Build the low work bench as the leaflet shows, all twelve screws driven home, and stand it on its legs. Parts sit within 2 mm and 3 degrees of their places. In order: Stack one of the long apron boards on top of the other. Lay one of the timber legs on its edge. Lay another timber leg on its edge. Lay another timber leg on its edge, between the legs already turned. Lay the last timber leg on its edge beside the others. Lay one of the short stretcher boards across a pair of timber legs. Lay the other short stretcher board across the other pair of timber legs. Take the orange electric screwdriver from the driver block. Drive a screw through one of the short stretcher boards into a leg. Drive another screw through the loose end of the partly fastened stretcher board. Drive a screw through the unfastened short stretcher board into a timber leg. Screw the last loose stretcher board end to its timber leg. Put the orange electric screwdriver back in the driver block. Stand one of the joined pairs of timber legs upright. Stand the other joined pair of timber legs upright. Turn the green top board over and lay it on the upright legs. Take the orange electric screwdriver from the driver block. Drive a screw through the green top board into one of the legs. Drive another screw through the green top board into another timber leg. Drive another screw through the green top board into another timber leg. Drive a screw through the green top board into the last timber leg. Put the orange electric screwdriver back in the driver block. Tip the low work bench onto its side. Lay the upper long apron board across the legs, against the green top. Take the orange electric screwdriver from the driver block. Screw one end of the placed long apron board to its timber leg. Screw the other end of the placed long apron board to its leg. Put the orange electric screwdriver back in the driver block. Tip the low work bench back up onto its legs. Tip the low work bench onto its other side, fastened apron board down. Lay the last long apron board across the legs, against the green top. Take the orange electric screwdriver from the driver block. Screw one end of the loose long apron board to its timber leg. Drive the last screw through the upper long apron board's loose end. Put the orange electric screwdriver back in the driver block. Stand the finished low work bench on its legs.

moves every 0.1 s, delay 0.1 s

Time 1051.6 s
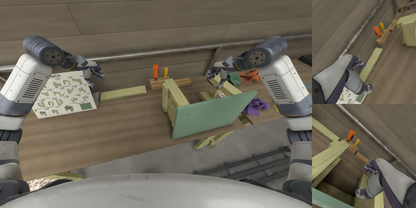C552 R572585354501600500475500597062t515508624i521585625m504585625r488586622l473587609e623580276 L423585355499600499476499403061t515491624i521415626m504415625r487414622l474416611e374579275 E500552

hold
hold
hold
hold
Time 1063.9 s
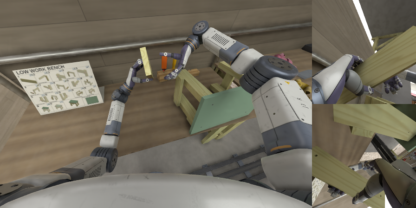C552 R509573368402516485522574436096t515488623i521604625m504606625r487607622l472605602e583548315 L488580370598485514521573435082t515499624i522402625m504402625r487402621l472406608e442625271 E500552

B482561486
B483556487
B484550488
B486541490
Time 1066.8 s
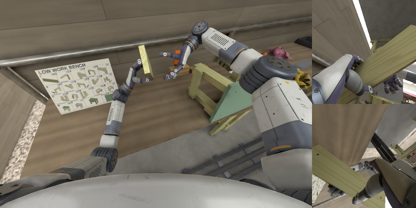C552 R508573368402516485522574436096t515488623i521604625m504606625r487607622l472605602e583548315 L488580370598485514521573435082t517499624i521402625m503402625r487402621l472406608e442625271 E500552

R475504497
R475504496
R477504497
R478504497
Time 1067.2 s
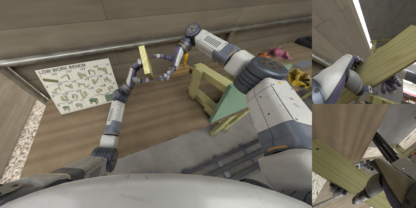C552 R499574367402515485521574436096t515488623i521604625m504606625r487607622l472605602e579550316 L488580370598485514521573435082t517499624i521402625m503402625r487402621l472406608e442625271 E500552

R483503498
R488502498 Lt501443487
R494500498
hold
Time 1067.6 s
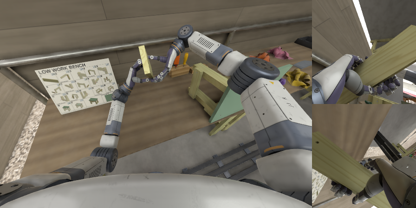C552 R492576366402515485521574436096t515488623i521604625m504606625r487607622l472605602e575551317 L488580370598485514521573435082t517499624i521402625m503402625r487402621l472406608e442625271 E500552

hold
R500500500
hold
Rt500508501i500496501m500495500r500495500l500497502
Rt500516501i500488501m500488500r500488500l500491505
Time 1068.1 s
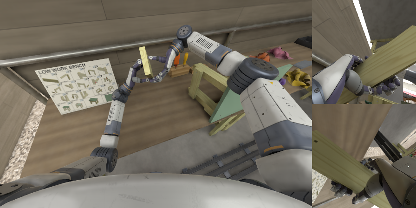C552 R491576366402515485521574436096t515488623i521604625m504606625r487606622l472605602e575551318 L488580370598485514521573435082t515499624i521402625m503402625r487402621l472406608e442625271 E500552

Rt500515501m500488500r500488500
Rt500500501i500505499m500488500r500488500l501490504
Rt500519502i500495502m500497501r500498500l501498501
Rt501543497i500482502m501493500r500496501
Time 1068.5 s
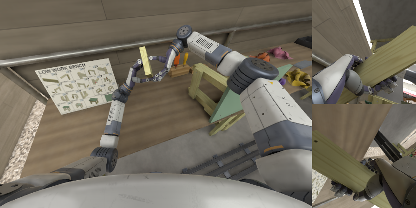C552 R491576366402515485521574436089t515494624i521601626m504595625r487594621l472593608e574551318 L488580370598485514521573435082t515499624i521402625m503402625r487402621l472406608e442625271 E500552

Rt503563488i499469502m501488499r500494501
Rt503559488m500485499r501492501
Rt503556488m500483499
hold
hold
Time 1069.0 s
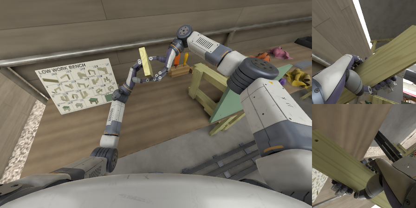C552 R491576366402515485521574437083t516500624i521597626m504597625r488597622l473595607e574551318 L488580370598485514521573435082t515499624i521402625m503402626r487402621l472406608e442625271 E500552

Lt500467498i500517502m501510500r500505501
Lt500497500i500502500m500501500r500501500
Lt500502500i500498500m500498500r500498500l500498499
Lt500503500i500496500m500496500r500496500l500496498
Lt501508499i500492499m500492500r500491500l500492496
Lt501511498
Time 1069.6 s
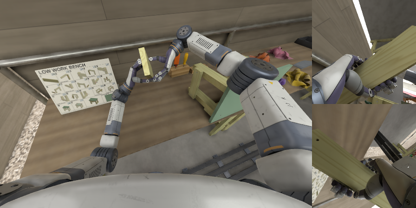C552 R491576366402515485521574436083t517500625i521598626m504597625r488597622l473595607e574551318 L488580370598485514521573435093t514507624i521399625m503399626r487399621l473405607e442625271 E500552

Lt501509497r501496500l499493496
Lt500503499m501499500l499494497
Rt499555489 Lt500497501
hold
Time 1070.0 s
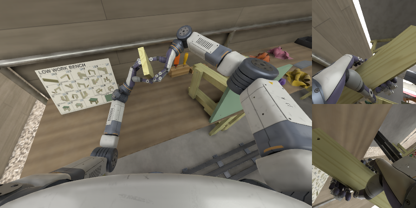C552 R491576366402515485521574436083t518500625i520599626m504597625r488597622l473595607e575551318 L488580370598485514521573435096t515516621i521394624m504394626r487393621l473398604e442625271 E500552

hold
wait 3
Rt498555488i500471501 L498501499
L494502499
L487503498
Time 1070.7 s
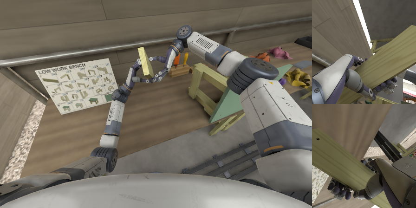C552 R491576366402515485521574436083t517500625i520599626m504598625r488597622l473595607e574551318 L488580370598485514521573435096t515513623i521394624m504394626r488393621l472395602e442625271 E500552

L478504496
L469505494
L461507493
L455507492500500501500
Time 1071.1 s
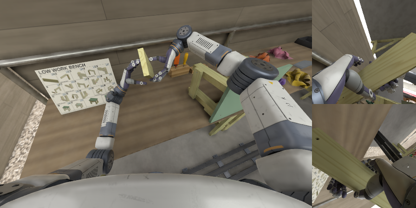C552 R491576366402515485521574436082t516501625i521599626m504598625r488598622l473595607e574551317 L480582369598485514521573435096t515513623i521394624m504394626r488393621l472395602e438626269 E500552

Rt498554489i500470502 L453507491499500502500e470500491
L456503490498499505500e465498489
L461499488497498509500e460497486
R499499499501499500500 L469495485495497515500
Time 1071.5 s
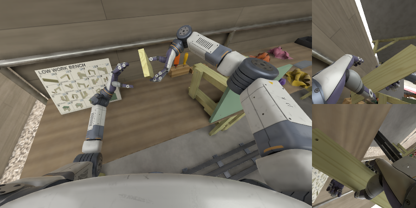C552 R491576366402515485521574436083t515501625i521599626m504598625r488598622l473595607e575551317 L460585365598490516518573434096t515513623i521394624m504394626r488393621l472395602e426626265 E500552

R499500498503497500500 L476491483493497519500
R497500498506494499500 L482488482492496522500
R495501497509490498500 L484488481491495523500
R493502496512486498500e484489503 L485488480491495524500e462481486
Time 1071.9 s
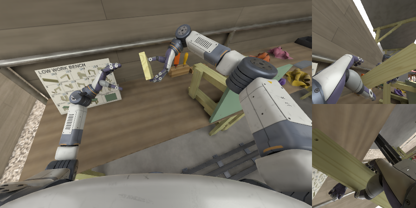C552 R490576365403517480525577442083t515501625i521599626m504598625r488598622l473595607e573550318 L450582359596519520502568427096t515513623i521394624m504394626r488393621l472395602e405621257 E500552

R492503495515482498500 L485487479491495524500e435452481
R491503494518480497500 L486486480491495524500e425435481
R490504494518480497500 L486486479491495524500e427423483
R488503493518480497500 L487486479491495523500
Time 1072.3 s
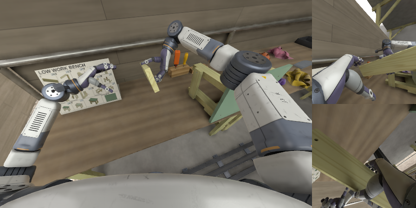C552 R487578363412527462540586468083t514501624i521599626m504599625r488599621l473595607e567546319 L444578351583552522486556419096t515513623i521394624m504394626r488393621l472395602e380604250 E500552

R490504493518480497500t501554489m500481499 L488487480491495524500
R490504492518480497500 L488488481491496524500
R490503492518480497500 L487488481491496524500
R489503492518480497500 L487487481491496524500
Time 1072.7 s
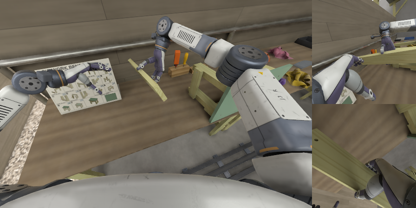C552 R483580359426541447547588503083t514501624i521599626m504599625r488599621l473595607e561542319 L438574343559578518476539411096t515513623i521394624m504394626r488393621l472395602e363576245 E500552

R488502492518481497500 L487488482491495524500
R488502491518481497500 L487488482491495524500
R489502492518480497500t502554489e497485498 L487489482491495523500
R489503492518480497500e498487498 L488490482491496522500
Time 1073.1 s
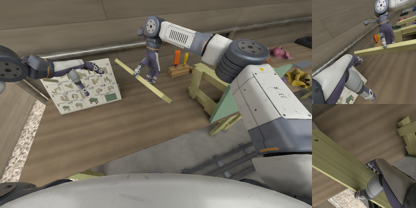C552 R479582356444559441545581538083t514501624i521599626m504599625r488599621l473595607e559539319 L432570335529595510473519406096t515513623i521394624m504394626r488393621l472395602e360562248 E500552

R489503491518480497500e499488498 L490491484492497520500
R489503489518480497500 L493492487494498517500
R490502489518480497500 L495495490495498512500
R490503489518480497500t503554489 L497498493497499508500
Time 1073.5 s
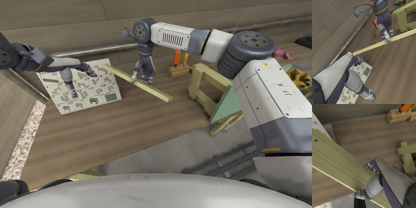C552 R476584353461573444535568565083t514501624i521599626m504599625r488599621l473595607e558534319 L427567329505600503475504403096t515513623i521394624m504394626r488393621l472395602e362562258 E500552

R489503490518480497500 L499499497
R489504490518480497500
R490503490518481497500
R491503490518481498500
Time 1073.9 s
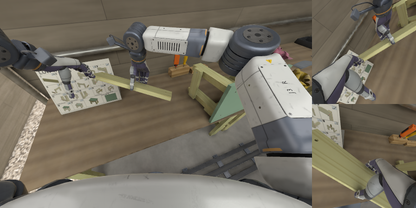C552 R472586349480587456516547587083t515501625i521599626m504598625r488598622l473595607e557531318 L426567328498600500476500403096t515513623i521394624m504394626r488393621l472395602e363562261 E500552

R491503489518480498500e501488497
R491503489518480497500e500489497
R490503489518480497500e498492498
R490504489516481497500e498493498
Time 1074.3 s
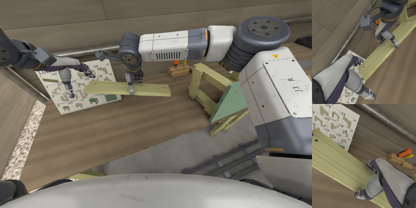C552 R468588344494598479488520597083t515501625i521599626m504598625r488598622l473595607e557527317 L426567328498600500475500403096t515513623i521394624m504394626r488393621l472395602e363562261 E500552

R491503490515483498500
R493502492512486498500
R496502495508490499500t504554489r500490501
R498501497505495500500
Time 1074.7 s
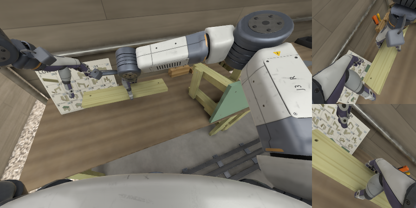C552 R465590341500600496468504595083t515501624i521599626m504598625r488598622l473595607e557524316 L426567328498600500475500403096t515513623i521394624m504394626r488393621l472395602e363562261 E500552

R500500499502498500500
hold
hold
hold
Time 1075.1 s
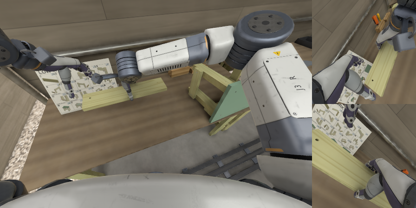C552 R465591341501600500463500593083t516501625i521599626m504598625r488598622l473595607e557524316 L426567328498600500475500403096t515513623i521394624m504394626r488393621l472395602e363562261 E500552

R500499500
hold
R500498500
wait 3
R500498500 L500499500
R500493500e500493500 L500494500e500494500
R500486500t501554489r500490501e500485500 L500487499e500486499
